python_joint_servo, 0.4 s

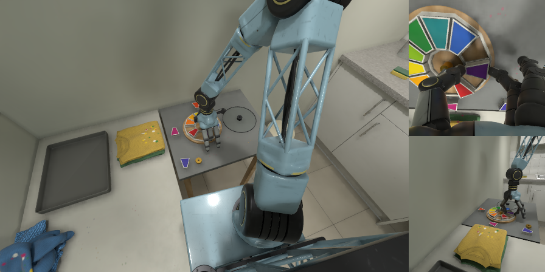R joints 22 33 32 130 -41 27 -143, 543 45 46, 0 -1 -100, -99 -11 0, 47, tips 0 -37 176, 30 95 176, 0 34 178, -30 95 176. Torso joints 505. Camera 10 187 824, 55 -13 -83, -23 -97 0
arm.servo_j([0.379, 0.583, 0.552, 2.268, -0.713, 0.467, -2.495])
arm.gripper.move(0.047)
arm.move_thumb(0.000, -0.037, 0.176)
arm.move_index(0.030, 0.095, 0.176)
arm.move_middle(0.000, 0.034, 0.178)
arm.move_ring(-0.030, 0.095, 0.176)
torso.move(0.505)

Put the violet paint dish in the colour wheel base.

arm.servo_j([0.382, 0.589, 0.555, 2.264, -0.710, 0.473, -2.500])
arm.gripper.move(0.049)
arm.move_thumb(0.000, -0.038, 0.176)
arm.move_middle(0.000, 0.035, 0.178)
arm.move_ring(-0.030, 0.096, 0.176)
